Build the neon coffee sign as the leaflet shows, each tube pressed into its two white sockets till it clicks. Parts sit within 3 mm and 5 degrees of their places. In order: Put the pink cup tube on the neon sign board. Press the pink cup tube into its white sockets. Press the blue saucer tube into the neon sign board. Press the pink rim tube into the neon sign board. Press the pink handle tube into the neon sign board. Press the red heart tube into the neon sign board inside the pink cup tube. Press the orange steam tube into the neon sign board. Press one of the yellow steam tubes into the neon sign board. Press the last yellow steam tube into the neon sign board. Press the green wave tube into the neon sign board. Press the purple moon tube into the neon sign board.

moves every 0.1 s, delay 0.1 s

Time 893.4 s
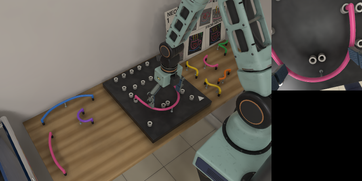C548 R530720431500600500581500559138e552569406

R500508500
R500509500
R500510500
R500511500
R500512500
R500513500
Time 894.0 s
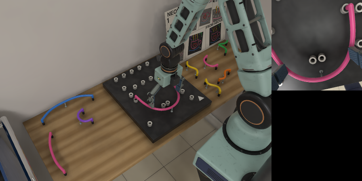C548 R530720431500600500581500559138e551569406

hold
R499501501
hold
hold
hold
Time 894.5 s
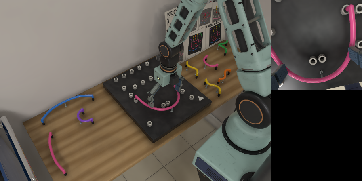C548 R529720431500600500581500559138e552569406

hold
hold
R501492498
R500482498499499500492
R499474499500497500494
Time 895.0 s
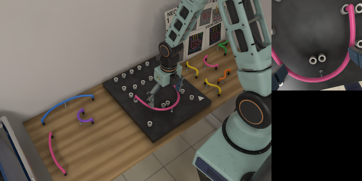C548 R530719431500600500581500559138e552568405

R497472499501494500480
R490478498503489501500
R483488497503484501472
R474493495503482500500
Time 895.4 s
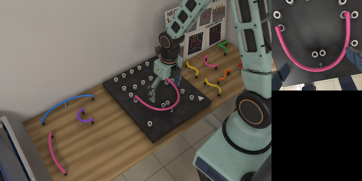C548 R528708430499600502574499567125e557562397

R467494494504483500476
R459494493504483501500
R455495494503483501479
R452496494503483501500
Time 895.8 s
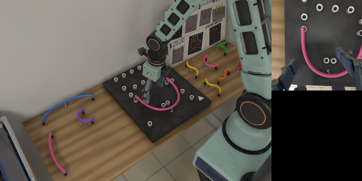C548 R514705428498600507554496584089e553562393

R451498494504484501480
R450498494504484501500
R451498493503484501478
R455499494503483501500
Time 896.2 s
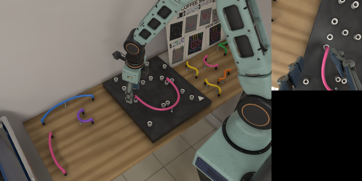C548 R492704425495599511532491594064e544565392

R458500496504483501486
R460500498505483501500
R461500500506483500495
R461501501506483500500
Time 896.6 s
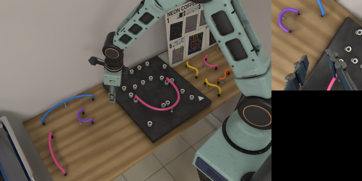C548 R473704423491599515506486599044e536570392

R460503501506483500495
R462504502506484499500
R461505503506484499495
R460506503506483499500
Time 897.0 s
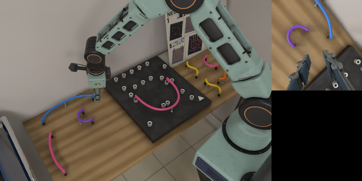C548 R456704424488597521481477596034e527577392

R459507504506483500495
R461508505506483500500
R462509507505484500500
R462513507504486500497
